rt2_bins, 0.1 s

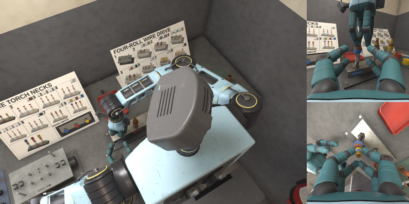R 341 113 147, 0 0 -100, 71 -71 0, 10, tips 18 -11 130, 19 15 131, -19 6 130, -19 -4 130. L 290 151 120, 90 -38 22, -39 -92 0, 42, tips 19 29 131, 19 -30 132, -19 -29 131, -19 29 131. Base. Camera -88 165 1079, 45 -23 -86, -49 -87 -2

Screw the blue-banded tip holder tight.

0 127 130 128 127 128 106 255 128 128 128 128 128 128 128 128 128 128 128 128 128 128 128 128 128 128 159 128 128 128 128 128 128 128 128 128 128 128 128 128 128 128
